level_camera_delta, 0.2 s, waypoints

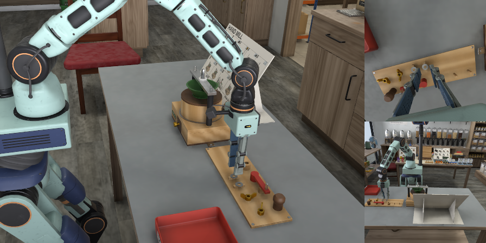R 168 661 929, 0 100 0, -27 0 96, 30. Base. Camera 1521, 1 49 87, 100 -2 0

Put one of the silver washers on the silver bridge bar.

R499526501 B500499500
